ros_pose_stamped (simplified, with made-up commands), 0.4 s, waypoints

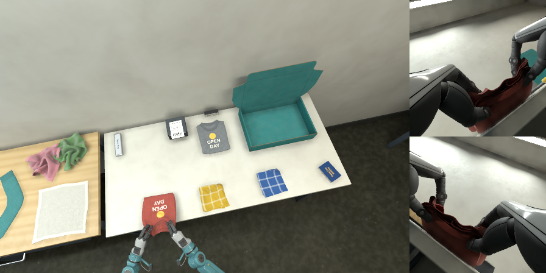R 657 -54 42, 83 42 -35, 32 15 94, 3, tips 15 34 125, 21 52 126, 3 52 127. L 660 48 45, 81 -46 -35, -31 16 -94, 5, tips 16 -26 123, 21 -45 124, 4 -45 125. Base. Camera 507 -283 1344, 43 -3 -90, -17 -98 -5
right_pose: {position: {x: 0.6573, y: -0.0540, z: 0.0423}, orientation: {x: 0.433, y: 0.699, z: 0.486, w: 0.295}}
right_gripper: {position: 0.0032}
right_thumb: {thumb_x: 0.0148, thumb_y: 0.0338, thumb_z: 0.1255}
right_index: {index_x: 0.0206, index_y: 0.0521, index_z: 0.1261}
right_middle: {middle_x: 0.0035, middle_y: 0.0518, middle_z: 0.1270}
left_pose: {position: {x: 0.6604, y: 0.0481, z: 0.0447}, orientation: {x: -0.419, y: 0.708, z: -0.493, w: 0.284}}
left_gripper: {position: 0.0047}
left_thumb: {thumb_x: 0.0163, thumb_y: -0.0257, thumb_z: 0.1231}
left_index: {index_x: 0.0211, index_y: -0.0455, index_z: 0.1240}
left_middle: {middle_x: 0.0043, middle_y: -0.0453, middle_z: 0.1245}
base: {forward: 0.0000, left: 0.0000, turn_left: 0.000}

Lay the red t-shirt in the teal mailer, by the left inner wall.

right_pose: {position: {x: 0.7209, y: -0.0551, z: 0.1479}, orientation: {x: 0.491, y: 0.787, z: 0.340, w: 0.155}}
right_gripper: {position: 0.0000}
right_thumb: {thumb_x: 0.0171, thumb_y: 0.0543, thumb_z: 0.1189}
right_index: {index_x: 0.0196, index_y: 0.0383, index_z: 0.1212}
right_middle: {middle_x: 0.0044, middle_y: 0.0433, middle_z: 0.1227}
left_pose: {position: {x: 0.7299, y: 0.0470, z: 0.1511}, orientation: {x: -0.487, y: 0.792, z: -0.336, w: 0.152}}
left_gripper: {position: 0.0000}
left_thumb: {thumb_x: 0.0163, thumb_y: -0.0338, thumb_z: 0.1214}
left_index: {index_x: 0.0199, index_y: -0.0379, index_z: 0.1207}
left_middle: {middle_x: 0.0046, middle_y: -0.0418, middle_z: 0.1225}
base: {forward: 0.0001, left: 0.0000, turn_left: 0.000}
